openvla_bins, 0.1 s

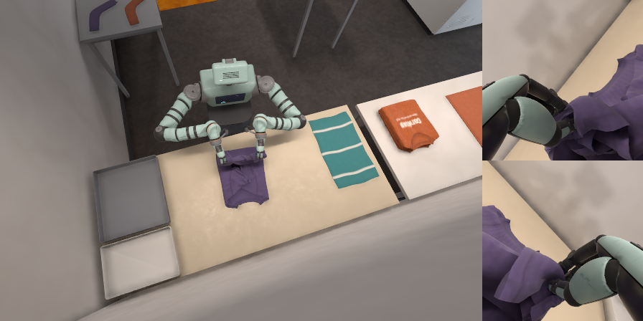R -106 1 1336, 6 58 81, 29 77 -57, 0, tips 15 37 103, 18 50 106, 2 48 105. L 103 -29 1349, 0 59 81, -10 -80 59, 0, tips 15 -37 102, 19 -51 106, 4 -49 105. Base. Camera 1430, 3 -34 -94

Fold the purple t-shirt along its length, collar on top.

128 131 129 130 127 128 1 128 128 128 128 128 128 128 128 128 128 131 129 131 128 128 0 128 128 128 128 128 128 128 128 128 128 128 128
